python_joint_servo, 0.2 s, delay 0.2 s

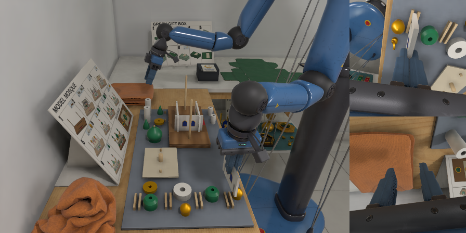R joints -1 19 82 3 -81 -9, 624 -195 128, 34 6 -94, -17 98 0, 40. L joints 35 1 105 7 -110 -118, 373 391 115, 0 -13 -99, 100 8 -1, 5. Torso joints 785. Base. Camera 556 904 574, -4 -86 -51, -100 4 2
right.servo_j([-0.016, 0.323, 1.428, 0.055, -1.408, -0.157])
right.gripper.move(0.040)
left.servo_j([0.614, 0.010, 1.834, 0.119, -1.915, -2.063])
left.gripper.move(0.005)
torso.move(0.785)
base.move(0.000, 0.000, 0.000)

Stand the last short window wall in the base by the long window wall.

left.servo_j([0.408, -0.096, 1.996, 0.148, -1.942, -1.556])
left.gripper.move(0.000)
